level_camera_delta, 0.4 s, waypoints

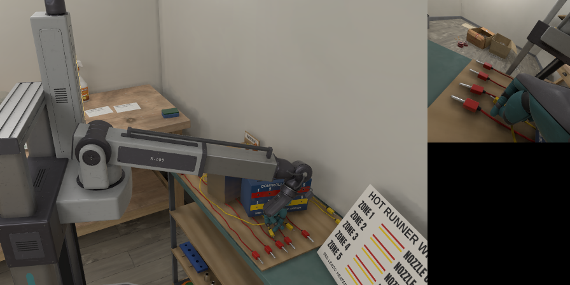R 237 1006 1180, 10 98 -18, -95 3 -32, 0, tips 13 54 114, 22 27 106, 7 36 73, -8 29 64, -17 31 56. Base. Camera 1884, 1 48 88, 100 -1 0

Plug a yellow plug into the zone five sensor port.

R499492499502498500501t500489504i495528514m499499509r499501509l500499508 B500500500
